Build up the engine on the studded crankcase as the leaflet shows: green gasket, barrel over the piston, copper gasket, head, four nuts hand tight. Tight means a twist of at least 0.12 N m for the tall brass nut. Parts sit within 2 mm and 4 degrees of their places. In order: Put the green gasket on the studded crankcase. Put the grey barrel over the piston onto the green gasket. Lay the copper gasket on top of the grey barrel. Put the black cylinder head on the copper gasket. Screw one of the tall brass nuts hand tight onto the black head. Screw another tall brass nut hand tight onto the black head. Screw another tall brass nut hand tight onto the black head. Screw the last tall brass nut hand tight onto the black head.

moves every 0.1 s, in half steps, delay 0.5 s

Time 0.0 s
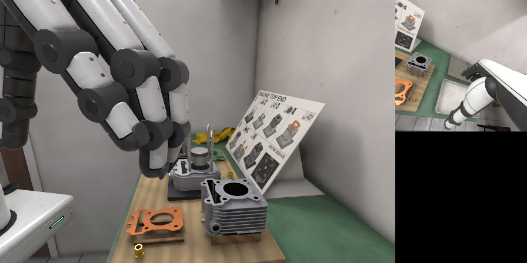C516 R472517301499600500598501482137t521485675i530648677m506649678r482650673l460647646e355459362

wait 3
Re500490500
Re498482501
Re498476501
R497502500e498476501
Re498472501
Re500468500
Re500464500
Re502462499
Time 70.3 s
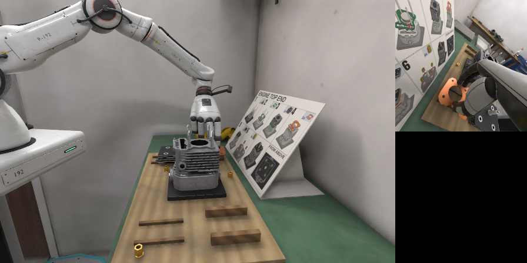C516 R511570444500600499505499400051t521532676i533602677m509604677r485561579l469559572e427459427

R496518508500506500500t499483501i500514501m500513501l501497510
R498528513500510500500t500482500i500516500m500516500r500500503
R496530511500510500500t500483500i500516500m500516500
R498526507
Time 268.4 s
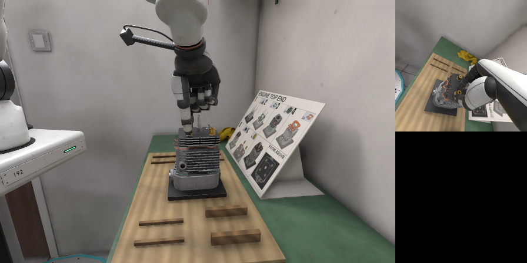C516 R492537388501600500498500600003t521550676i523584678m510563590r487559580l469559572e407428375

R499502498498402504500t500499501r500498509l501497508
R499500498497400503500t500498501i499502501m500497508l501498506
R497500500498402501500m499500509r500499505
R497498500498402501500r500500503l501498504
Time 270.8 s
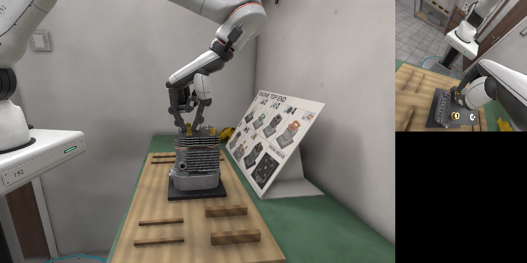C516 R492537388500600498408501540000t520551676i524580677m509562598r486557587l470557578e426442383

R497498497500598497500t503509497i501493497m500501496r499502498
R497496497500600497500t503508498i501493498r500502498l499501499
R497496497502580496500m500501498r500502499
R496498495502538496500t503512496i502488496r500502499l500501500
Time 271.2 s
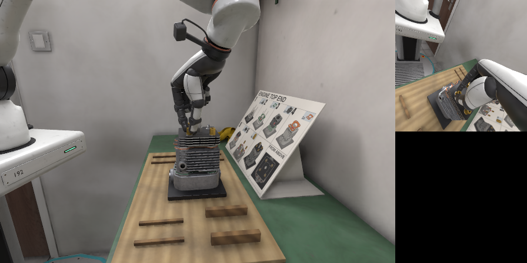C516 R492537388500600499452501588000t521551676i523580678m509563594r486558583l470557575e420437377

R497498497
Rt502510497i502489496
hold
R497498497499492498500t501505499i501495499
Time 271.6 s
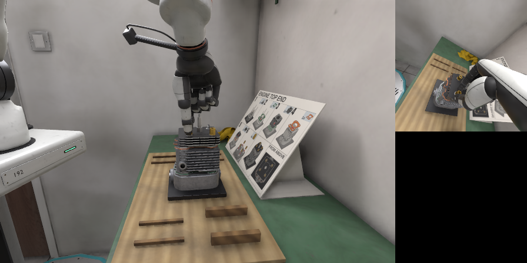C516 R493537388499600499522501597000t521551676i523581678m509564590r486560580l469559572e404426376

R497498497499480498500t500501500i499500500
R497498500499456498500t500499500i500501500
R497498500500426500500t500498500i500501500
R497500500498406501500t500497500i500501500
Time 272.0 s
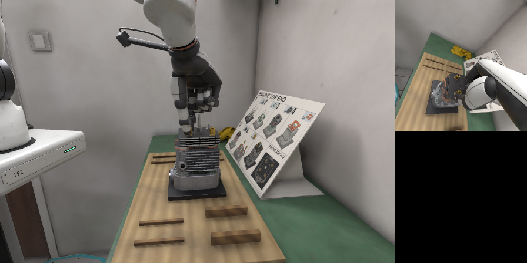C516 R493537388500600500531500595000t522551676i523581678m509564589r486561580l469560572e399424376

R497502500498404501500t500497500i500502500
R497500500500402503500
R497500500498402504500i500501499
R497500500497402503500t500499500i499502500m500498507r500497504l501497504
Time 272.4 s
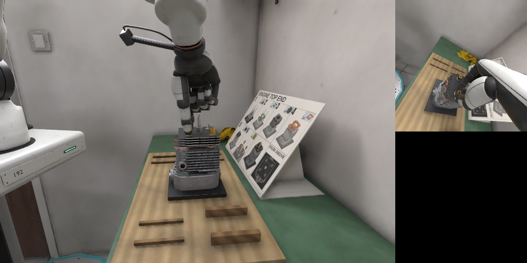C516 R492537388501600500498500600003t522550676i523584678m509564589r486561580l469560572e406428375

R497502500497402503500t500499500m500499506r500496506l500498504
R499500498497404503500t500498500m500499511r500497509l501497508
R500500500498404501500i500501500m500500506r500499506l501499504
R497500500498404501500m499501506l501500502
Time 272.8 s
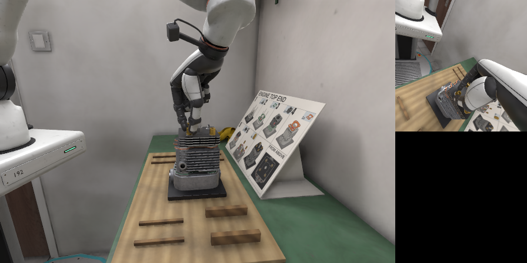C516 R492537388501600500432501573007t522547676i523585678m509564589r486561580l469560572e421438378

R497500500497404500500m499500503r500500503l501500502
R497498500497426500500m500500503r500500503
R497496500497464500500t500500501m500500503r500500503l500500502
R499496498497490500500m500500503r500500503l500500503
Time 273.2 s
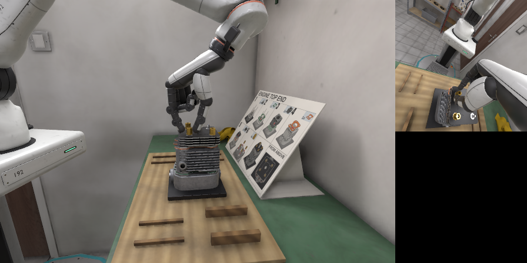C516 R492537388501600501400501509009t522545676i522588678m509562599r486557588l469556580e426442387

hold
hold
Rt500506500i500495500m500500501l501499501
R497498500500504500500
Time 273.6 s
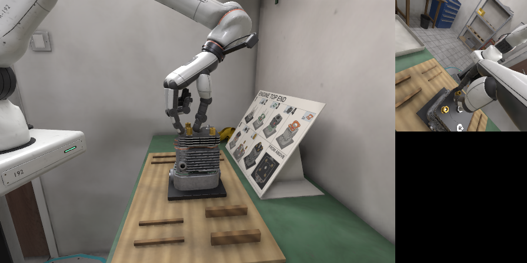C516 R492537388500600501409500460009t522545676i522588678m509562602r486557591l470556581e423440392

R497498500500510500500i500495500
R497500497500520500500t500504499i500497499
R496500498500550500500t500502499i500498500
R496498498502580499500t500502499i500499500
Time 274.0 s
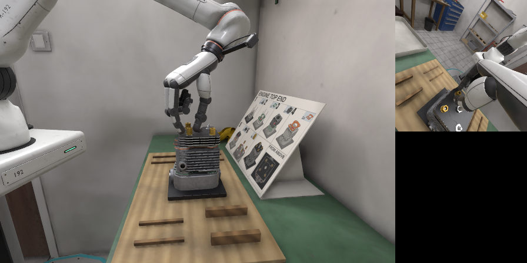C516 R492537388500600500409500458009t521545677i522588678m509562605r486557594l470556584e423440393

R497498497502596499500t500503499
R497500497503598500500t501507499i500496499m500500498r500500498l500501499
R497500497503598500500t502510497i501493497m500499495r500500496l500500496
R496498498503598500500t502508498i501494498r500500496l501500496
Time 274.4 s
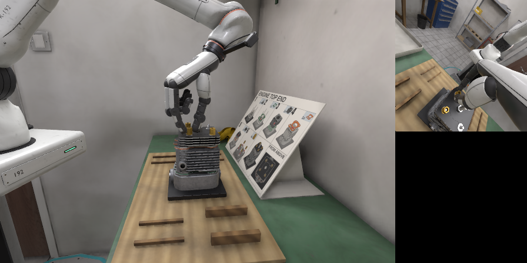C516 R492537388500600499405500470002t521549677i523582678m509562606r486557594l470555584e424441392

R496498498504600499500t502506499i501497499m500500495r500500496l501501496
R497496497503600497500t502507498i500496499m500500495r500500496l501501496
R497496497503600497500t503509498i501494498r500500496
R496498498503598497500t502507498i500495498m500500496r500501496l500501497
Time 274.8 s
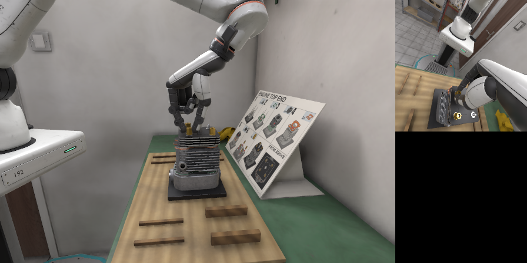C516 R493537388501600498408501540001t520550677i522582678m509562605r486557593l470556584e426442384

R496496498502598496500t502505499i501496499m500500496r500501496l500501497
R497496497500592497500m500500496r499501497
R497496497500558497500t502506498i501495498m500501497r499502498l500501498
R497498500500520497500t502505498i500495498
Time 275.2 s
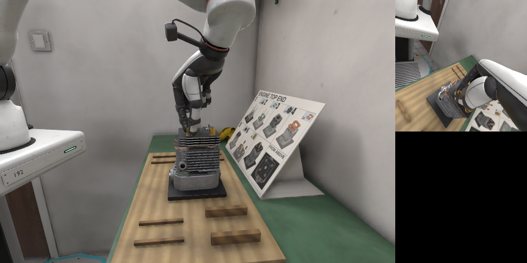C516 R493538388500600499469501595000t520551677i522582678m509562598r486557587l470556578e414433376

Rt502503499i500496499l500501500
R497496500500500497500t502505499i501494499m500500501l500500501
Rt502509498i502490497m500499500
R499498498499498498500t501509498i501491497m500500499r500501499l501500500
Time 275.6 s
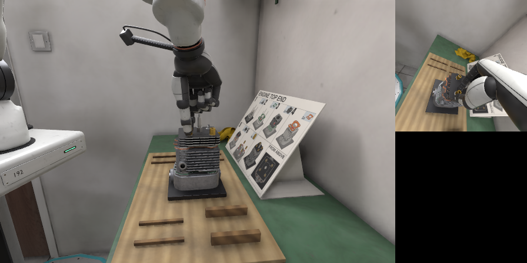C516 R492538387499600499528501596000t521551677i523583678m509562594r486558583l470557575e402425376

R499498498500486500500t500503499i500497499m500500499r500500499l500500499
R497498500500470500500t500499500i500501500r500499500
R497498500500442500500t500498500i500502500
R497498500500416500500t500497500i500503500
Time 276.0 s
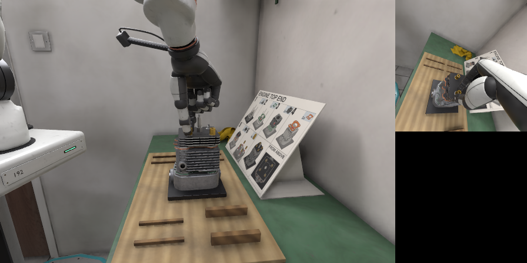C516 R493537388500600499531500595001t521551676i523583678m509563593r486559583l469558575e399424376

R497500500500404503500t500497500i499503500r500501500l501500500
R497502500500404503500t500497500i499503500
R497502500498402501500m500500502r500500501l501500501
R497500500497404503500t500498500m500499507r500498504l501498505
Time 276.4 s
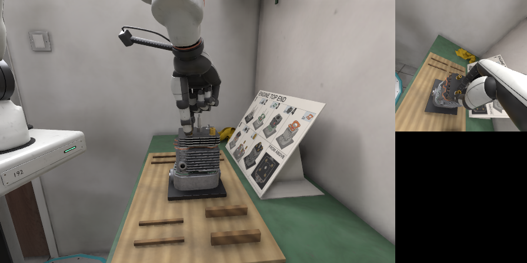C516 R492537388501600499507501600003t521550677i523584678m509563592r486559583l469558574e404427375

R497500500497404503500m500500506r500496505l500499505
R497502500497402503500m499501506r500497505l500499505
R497502500497402503500m499501505r500500503l500500504
R499500498497402503500m499500503r500500503
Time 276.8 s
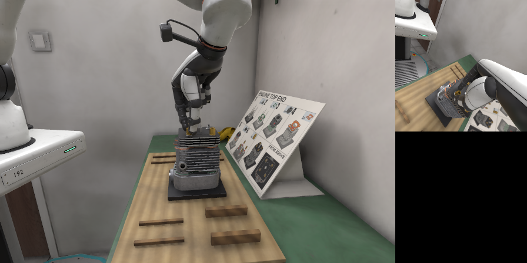C516 R493537388502600500446501584007t521547677i522587678m509563592r486559583l469558574e416434376

R499498498496404501500m500500503r500500503l500500502
R497498500497412500500m500500503r500500503l501500502
R496498501497446500500l501499502
Rm500499502r500501502
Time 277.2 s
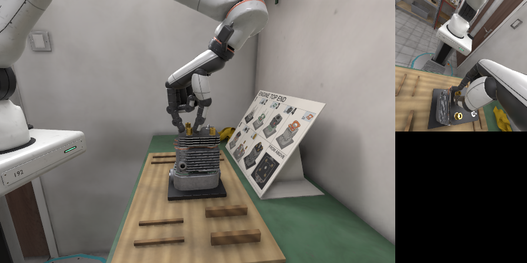C516 R492537388501600501404501527009t521545677i522588678m509563599r486556588l469557580e425442383

R499498498
Rm500499501
Rt500503500i500497500
Rt500505500i500495500
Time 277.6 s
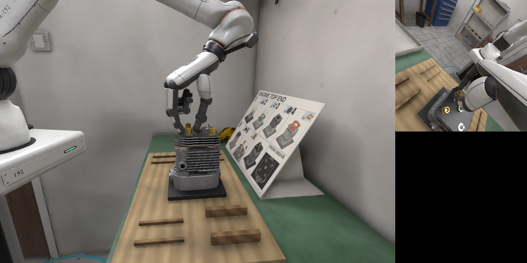C516 R492538388500600501408501462009t521545677i522588678m509563604r486556592l469557583e424441392

R497498497500502500500
R497498497500508500500t501504499i501495499
R497498497500520500500t501512496i502489496m500500496r500501497l500500497
R496498498500550500500t501513496i502488496m500499495r500500496l501500496
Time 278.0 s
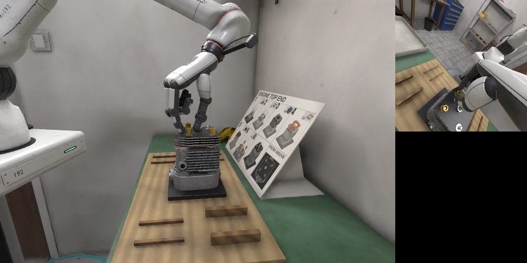C516 R493537388501600500409500459008t521546677i522587678m509562605r486557593l470556584e423440393

R496498498500580500500t502515495i502487495r500500496l501501496
R497498497502594499500t503519494i503484494m500500495r500500496l501501496
R497498497503600500500m500500495r500500496
R496496498504600499500r500501496l500501497
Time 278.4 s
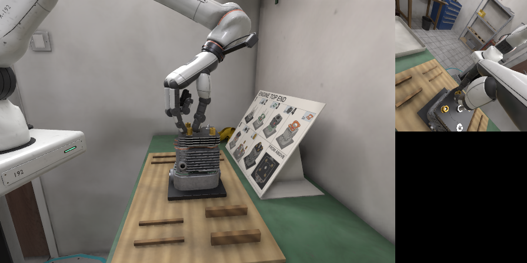C516 R492537388501600499406500466000t521550676i523581677m509562605r486557593l470556584e424441393

R497498497504600499500m500500496r500501496l500501497
R497498497503602497500t504517495i502486495m500500496r499501496l500501497
R497496497502600499500i501486495m500500496r499501496l500501497
R497496497503600497500t504516495i501487495m500500496l500501497
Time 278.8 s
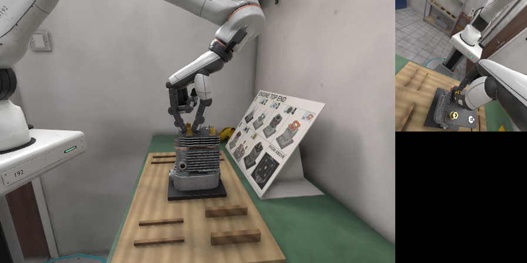C516 R492538388501600498402501521000t520551676i523580677m509561599r486557588l470557579e427443387

R497498497503600497500t504515495m500501497r500502498
R497496497502600496500t504514496i502488496r500502498
R499496498500592497500t504513496i502488496m500502498
R497496497500558497500r499502499
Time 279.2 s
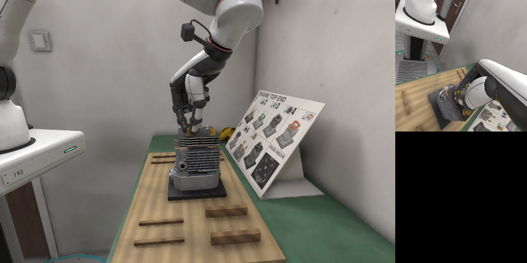C516 R492538388500600498451502587000t520551676i524581677m509561593r486558582l469558575e418435377

R497498497500520497500t503513496
hold
R497496497500500497500
hold
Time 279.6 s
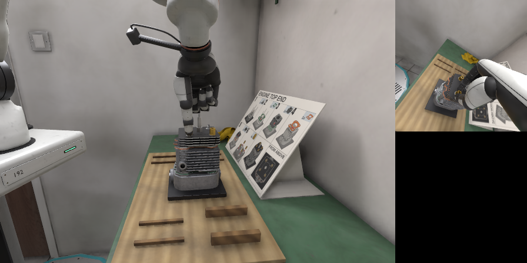C516 R493538388499600499522501597000t521551676i523581677m509563590r486560580l469559573e402425376

R497498497499498498500t502509497i501491497
R499498498499486498500t501503499i501497499
R499498498500470500500t500499500i500501500
R497498500500442500500t500499500i500501500
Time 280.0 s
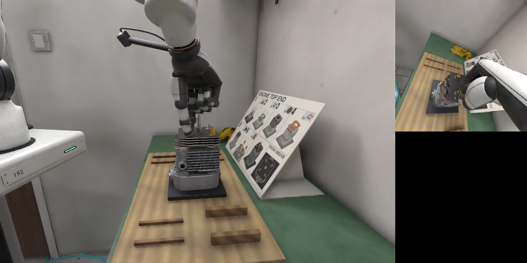C516 R493538388500600499531501595000t521552676i523581677m509564589r485561580l469559573e399424376

R497498500500416500500t500498500i500501500
R497500500498404501500t500497500i500501500
R497500500500402503500i500502500
R497500500500402503500t499498500i499502499
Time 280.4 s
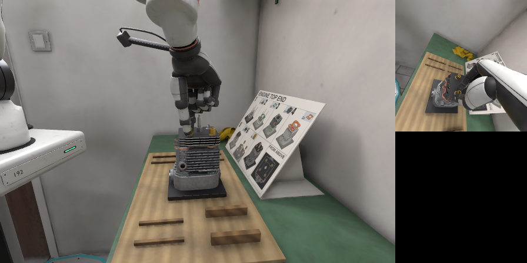C516 R493538388501600499524501597001t522551676i523582678m509564589r485561580l469559573e400424376

R497500500497402503500i500501500
R497500500497402503500t500498500i500501500m500498507r501497504l500499502
R498502501497402503500i499501500m500499506r501496506l501497508
R499502498497402503500i499501500m500499511r500498509l501498505
